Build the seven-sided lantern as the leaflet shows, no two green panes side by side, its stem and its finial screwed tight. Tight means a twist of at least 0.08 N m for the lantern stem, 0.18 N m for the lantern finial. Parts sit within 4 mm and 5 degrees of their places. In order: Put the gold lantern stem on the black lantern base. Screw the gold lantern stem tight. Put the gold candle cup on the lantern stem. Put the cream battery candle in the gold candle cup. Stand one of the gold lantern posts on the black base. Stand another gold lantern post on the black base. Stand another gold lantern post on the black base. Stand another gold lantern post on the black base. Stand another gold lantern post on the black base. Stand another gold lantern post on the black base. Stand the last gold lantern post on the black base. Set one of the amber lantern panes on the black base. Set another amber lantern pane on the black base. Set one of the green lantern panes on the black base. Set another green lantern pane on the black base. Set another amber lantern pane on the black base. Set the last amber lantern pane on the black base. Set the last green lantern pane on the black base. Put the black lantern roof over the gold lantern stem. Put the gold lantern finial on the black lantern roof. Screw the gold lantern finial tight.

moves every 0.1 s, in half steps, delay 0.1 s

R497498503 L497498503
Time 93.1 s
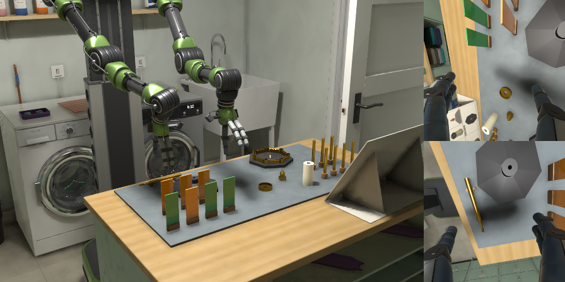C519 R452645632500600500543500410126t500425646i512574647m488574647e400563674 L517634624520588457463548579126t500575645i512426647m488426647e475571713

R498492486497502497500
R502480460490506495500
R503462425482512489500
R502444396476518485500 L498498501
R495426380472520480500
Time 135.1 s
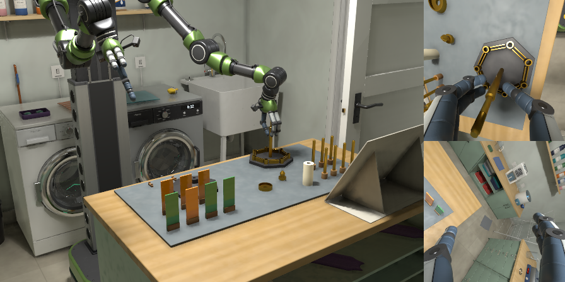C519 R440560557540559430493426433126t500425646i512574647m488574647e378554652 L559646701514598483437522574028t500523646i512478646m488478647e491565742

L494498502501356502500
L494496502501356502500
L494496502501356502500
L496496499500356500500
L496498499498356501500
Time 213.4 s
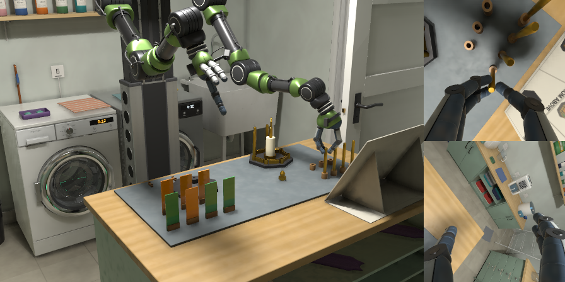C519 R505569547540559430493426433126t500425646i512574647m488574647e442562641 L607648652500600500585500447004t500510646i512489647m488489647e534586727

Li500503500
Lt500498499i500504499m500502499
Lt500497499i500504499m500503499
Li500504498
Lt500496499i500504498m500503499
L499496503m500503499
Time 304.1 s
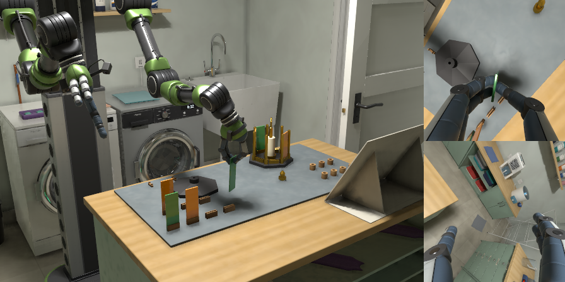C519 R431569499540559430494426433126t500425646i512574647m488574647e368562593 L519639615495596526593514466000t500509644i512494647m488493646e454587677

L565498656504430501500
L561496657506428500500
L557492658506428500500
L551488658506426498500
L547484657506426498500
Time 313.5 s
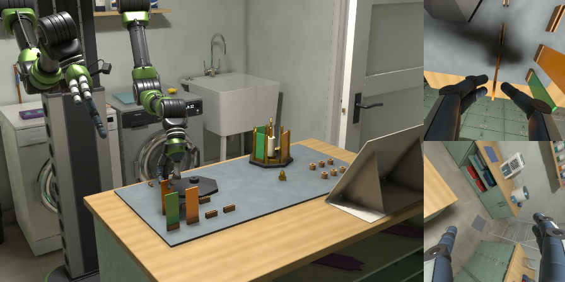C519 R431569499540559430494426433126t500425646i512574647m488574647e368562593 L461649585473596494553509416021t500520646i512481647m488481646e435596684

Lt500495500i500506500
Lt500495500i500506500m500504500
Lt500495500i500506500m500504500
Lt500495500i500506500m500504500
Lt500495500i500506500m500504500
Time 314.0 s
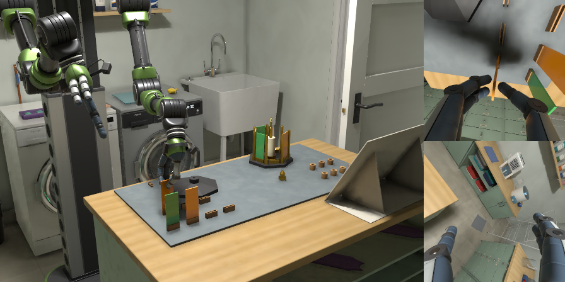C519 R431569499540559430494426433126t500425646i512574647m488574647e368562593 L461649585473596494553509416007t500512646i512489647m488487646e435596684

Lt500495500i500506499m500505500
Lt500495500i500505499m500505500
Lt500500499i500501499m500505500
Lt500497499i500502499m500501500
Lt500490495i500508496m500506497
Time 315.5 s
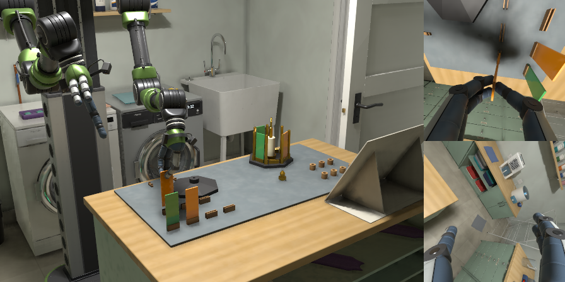C519 R431569499540559430494426433126t500425646i512574647m488574647e368562593 L461641585473596494553509416000t500507645i512493647m488492646e435596684

hold
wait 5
L526492517503486501500
L555488533506468504500
L589480553509446508500
L608478572512432511500
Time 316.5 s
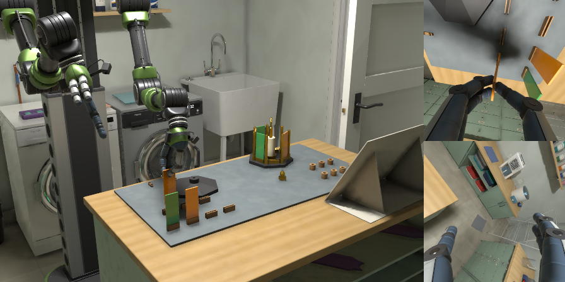C519 R431569499540559430494426433126t500425646i512574647m488574647e368562593 L468639589472596492564512424000t500507645i512493647m488492646e437596685

L623482582512422511500
L631490586512416511500
L633494587511414509500
L630496590511412507500t500481490
L629496595510412505500
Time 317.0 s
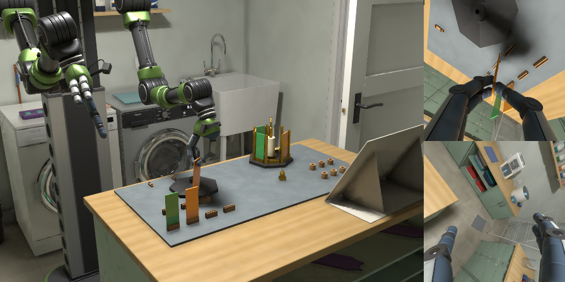C519 R431569499540559430494426433126t500425646i512574647m488574647e368562593 L491637604471594484592522467000t500507645i512493647m488492646e443596689

L626496598510412505500
L626498602509412503500
L622500605509412501500
L620500610508412499500
L616498612508412498500
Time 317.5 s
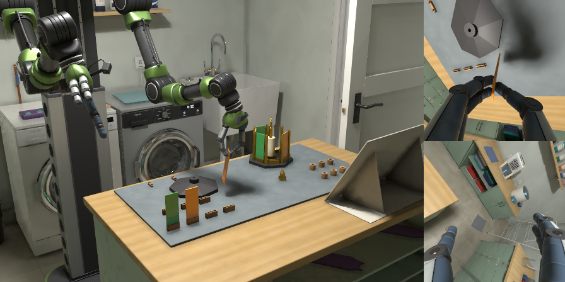C519 R431569499540559430494426433126t500425646i512574647m488574647e368562593 L517637624481595474593526528000t500507645i512493647m488492646e450595693

L612496613509412495500
L610496614508412493500
L607494617508414491500
L604494620510414491500
L598494622509412489500
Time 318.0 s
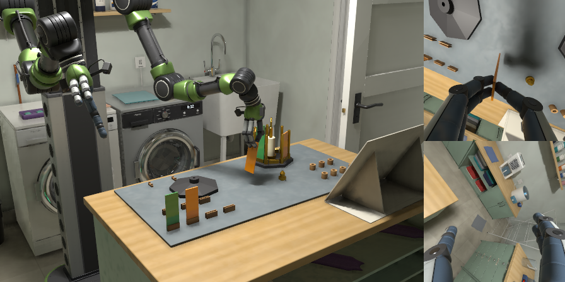C519 R431569499540559430494426433126t500425646i512574647m488574647e368562593 L541637647501596473559521578000t500507645i512493647m488492646e459593696

L596494620511410488500
L584498616510412486500
L571500607511418488500i500518491m500516492
L545506588510436491500
L524510568506456494500
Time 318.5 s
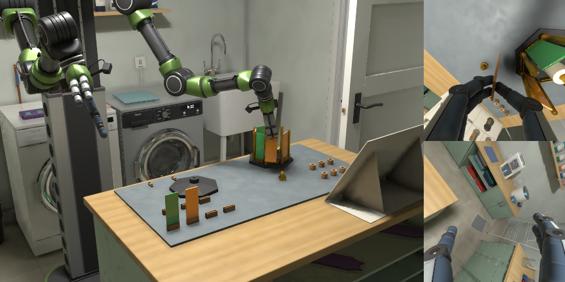C519 R431569499540559430494426433126t500425646i512574647m488574647e368562593 L560637673523597488501512599000t500507645i512493647m488492646e468588698

L509508541
L500504521501490497500
hold
hold
hold
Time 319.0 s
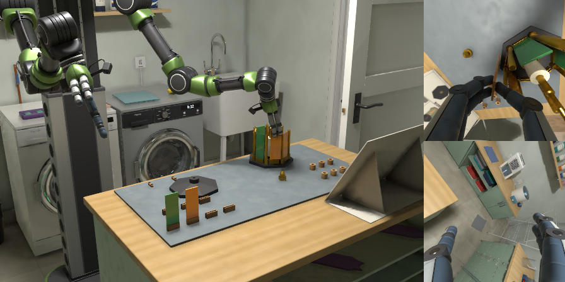C519 R431569499540559430494426433126t500425646i512574647m488574647e368562593 L562639678526596492491511599000t500507645i512493647m488492646e469588699

hold
hold
L496496499
hold
Lt500482491
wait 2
L495498510
L494498521501500497500
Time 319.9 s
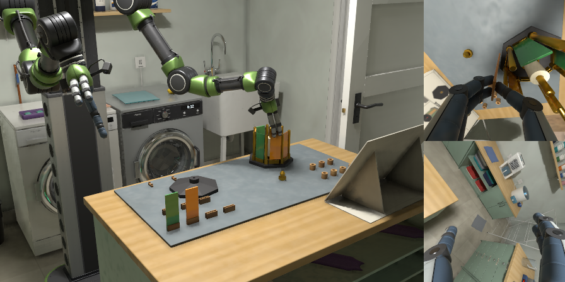C519 R431569499540559430494426433126t500425646i512574647m488574647e368562593 L561638678526596492491511599000t500508645i512493647m488492646e469588699

L492500528
L495502529
L493506525
L496508520
hold
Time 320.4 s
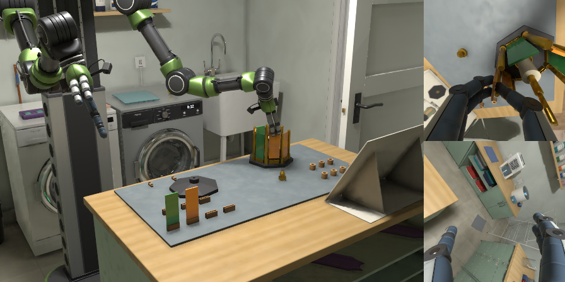C519 R431569499540559430494426433126t500425646i512574647m488574647e368562593 L561640683527596493491510599000t500508645i512493647m488492646e467590702

hold
L497500503
hold
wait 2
L496504501500498500500
L497510503
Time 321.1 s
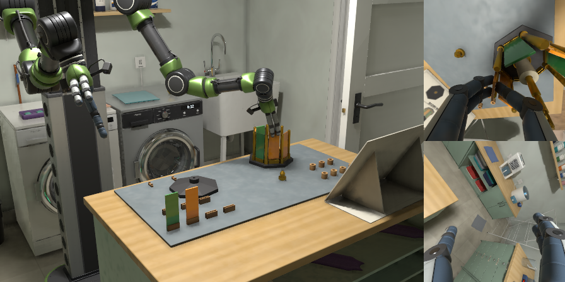C519 R431569499540559430494426433126t500425646i512574647m488574647e368562593 L561640684527596493491510599000t500508645i512493647m488492646e467590702

L497516503
L497518503
L497520503
L497520503
L497514503
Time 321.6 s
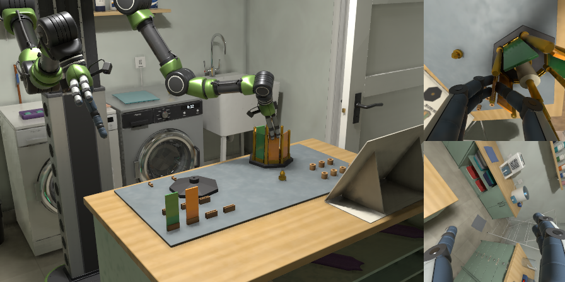C519 R431569499540559430494426433126t500425646i512574647m488574647e368562593 L560645684526596493490510599000t500508645i512493647m488492646e466591702

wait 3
Lt500491496i500510496m500509496
Lt500499500i500501500m500501500
Lt500501500i500499500m500499500
Lt500502500i500497500m500497500
Lt500503499i500496499m500496499
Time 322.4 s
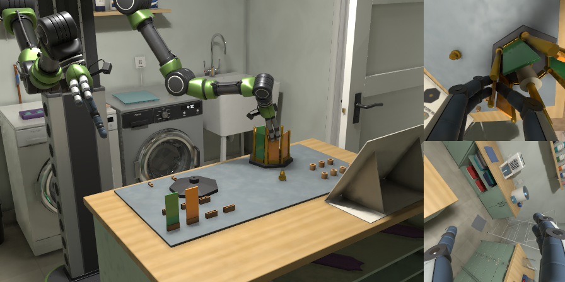C519 R431569499540559430494426433126t500425646i512574647m488574647e368562593 L560645684527596493490510599002t500510645i512491647m488490646e466591702

Lt500508500i500491500m500492500
Lt500510500i500491500m500492500
hold
hold
hold
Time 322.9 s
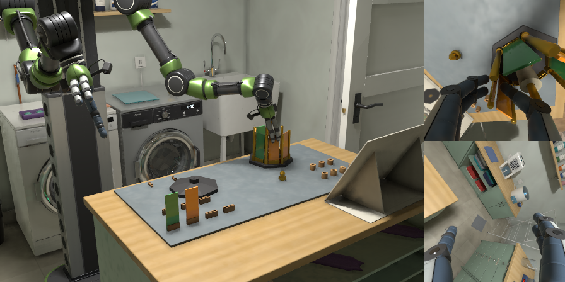C519 R431569499540559430494426433126t500425646i512574647m488574647e368562593 L560646684527596493490510599022t500520645i512481647m488481646e466591702

hold
L498496501
hold
L498492501
L492478501
L486454502
L476442491501512502500
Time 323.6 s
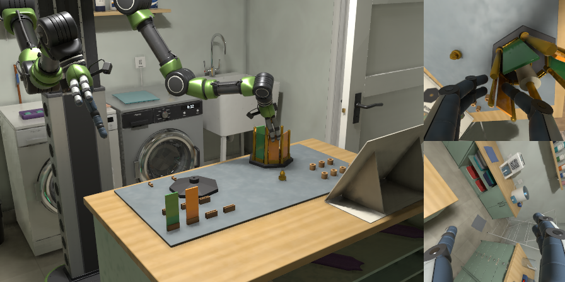C519 R431569499540559430494426433126t500425646i512574647m488574647e368562593 L560643684527596493490510599022t500520645i512481647m488481646e466591703

L467446469500536506500
L458462434502560512500
L446478400503580516500
L436490374505588515500m500500501
L430498361505588515500
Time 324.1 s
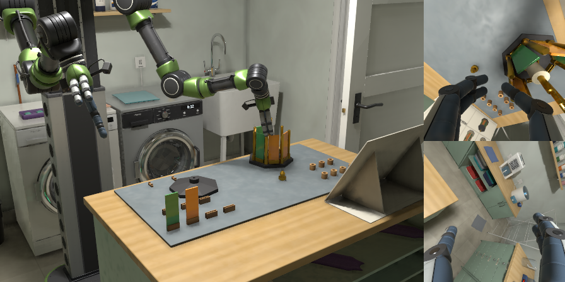C519 R431569499540559430494426433126t500425646i512574647m488574647e368562593 L550636667513598486535509593023t500520645i512481647m488481647e461593700

L427502358504586513500
L424504356502584512500
L423506359501584510500
L421508360501582510500
L419508360501582508500
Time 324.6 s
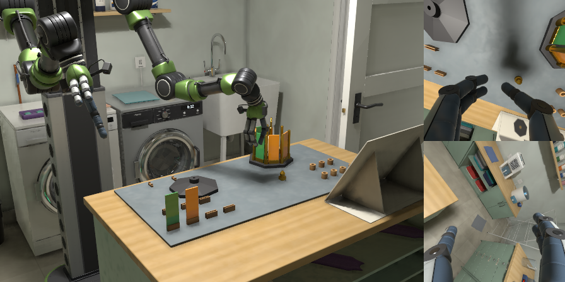C519 R431569499540559430494426433126t500425646i512574647m488574647e368562593 L535637638495599486580512558022t500521645i512481647m488481647e457592691

L415504361500582506500
L411502363500582506500
L406502364501580504500
L402504368501580502500
L401504368500580500500
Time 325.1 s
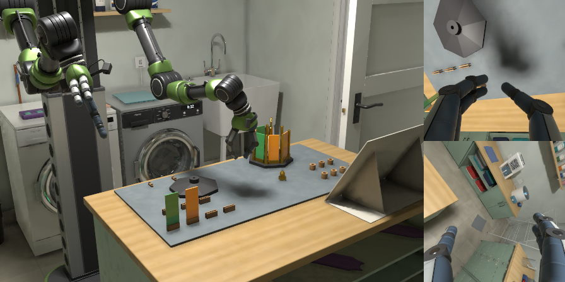C519 R431569499540559430494426433126t500425646i512574647m488574647e368562593 L517638609486599494599515505022t500520645i512481647m488481647e454589681

L399502371499580498500
L398498373499580496500
L396496374499580496500
L394496375498582494500
L394498381500584494500
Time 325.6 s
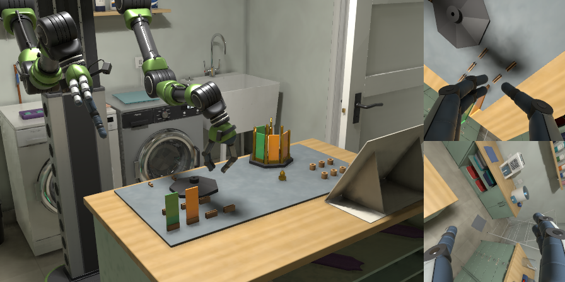C519 R431569499540559430494426433126t500425646i512574647m488574647e368562593 L498639585486599502589513456022t500520645i512481647m488481647e449584669

L397502390499588492500
L413510415499578492500
L436524445499560492500
L462540474501536496500
L479552494499518498500
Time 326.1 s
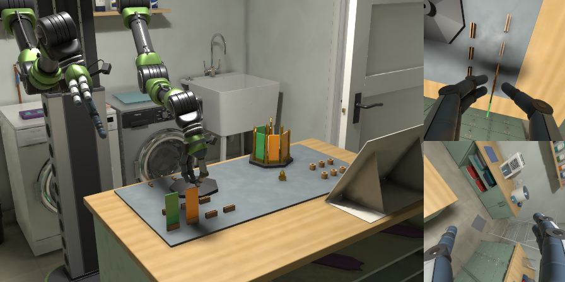C519 R430569499540559430494426433126t500425646i512574647m488574647e368562593 L482643568495599509556510418022t500520645i512481647m488481647e444578659

L491548505
L494532508
hold
hold
hold
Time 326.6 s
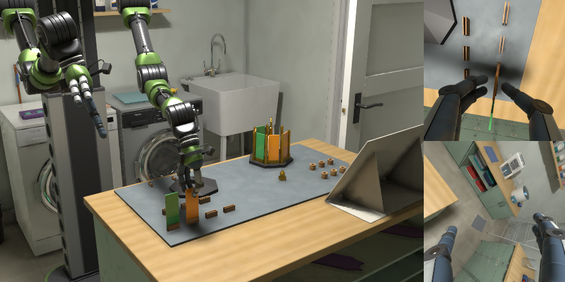C519 R431569499540559430494426433126t500425646i512574647m488574647e368562593 L481649569495600508555510417022t500520645i512481647m488481647e444579660

hold
hold
hold
L503498503
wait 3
L499498504
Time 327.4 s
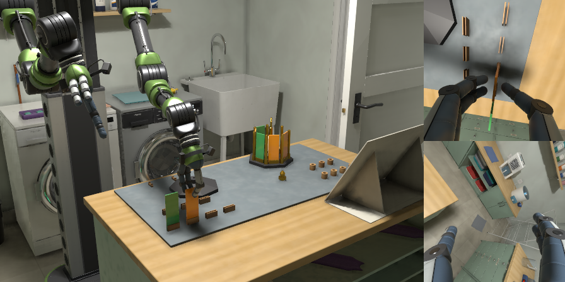C519 R431569499540559430494426433126t500425646i512574647m488574647e368562593 L482649569495600508555510417022t500520645i512481647m488481647e444578659

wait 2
Lt500496501i500505500m500506500
hold
Lt500495500i500505500m500506500
Lt500494500i500505500m500506500
Lt500494500i500505500m500506500
Lt500494500i500505500m500506500
